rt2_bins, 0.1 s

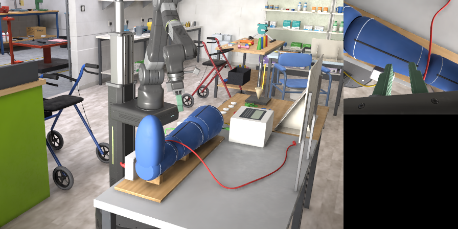R 469 -316 266, 14 10 -99, 63 -78 0, 26. Base. Camera 1315 -1582 737, -55 78 -31, 81 58 3

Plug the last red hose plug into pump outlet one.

0 139 146 128 128 127 139 195 128 128 128
